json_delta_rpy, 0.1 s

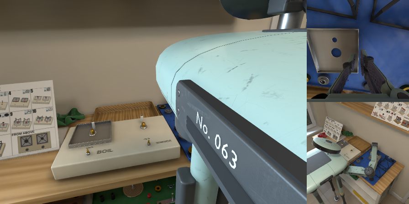R 669 -110 55, 0 0 -100, -97 -24 0, 14. Base. Camera -74 233 443, 91 -13 -39, -15 -99 -4

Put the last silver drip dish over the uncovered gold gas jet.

{"arm": {"position": {"x": 0.0, "y": -0.1, "z": -4.6}, "grip": 0.08}}
